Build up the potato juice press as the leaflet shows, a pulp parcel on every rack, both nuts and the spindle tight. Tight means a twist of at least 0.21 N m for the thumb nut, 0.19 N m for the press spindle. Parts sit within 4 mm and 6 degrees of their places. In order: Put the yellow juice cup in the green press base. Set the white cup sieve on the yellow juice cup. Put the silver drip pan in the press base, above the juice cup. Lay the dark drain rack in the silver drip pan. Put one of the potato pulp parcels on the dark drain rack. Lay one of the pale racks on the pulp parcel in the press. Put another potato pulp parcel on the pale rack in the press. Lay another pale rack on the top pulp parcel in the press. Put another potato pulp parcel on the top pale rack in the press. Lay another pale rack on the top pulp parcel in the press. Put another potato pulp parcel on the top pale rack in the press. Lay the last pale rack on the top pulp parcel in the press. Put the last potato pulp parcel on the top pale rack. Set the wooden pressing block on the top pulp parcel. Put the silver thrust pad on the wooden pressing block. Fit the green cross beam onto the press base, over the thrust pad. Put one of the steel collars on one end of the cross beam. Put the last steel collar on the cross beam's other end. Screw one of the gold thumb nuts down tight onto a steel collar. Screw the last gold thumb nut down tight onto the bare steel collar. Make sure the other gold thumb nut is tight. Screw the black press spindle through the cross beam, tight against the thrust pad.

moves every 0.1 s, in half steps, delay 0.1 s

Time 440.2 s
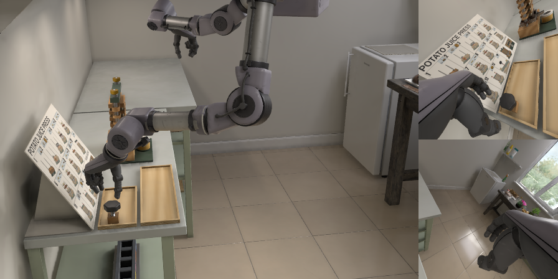C522 R478606761500600500585500553039t514520624i523574625m505573626r489540566l473538559e518561693 L428657552500600500581500442054t515488624i524419625m505419625r489460566l473462559e523588523

hold
hold
hold
hold
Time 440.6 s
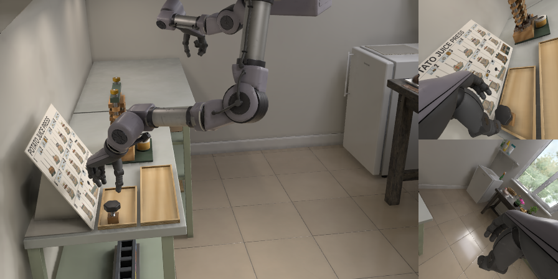C522 R484606765500600500586500550039t514520624i523574625m505573626r489540566l473538559e522561697 L427657557500600499579500439054t515488624i524419625m505419625r489460566l473462559e522588527

hold
hold
L501526502
L502552503
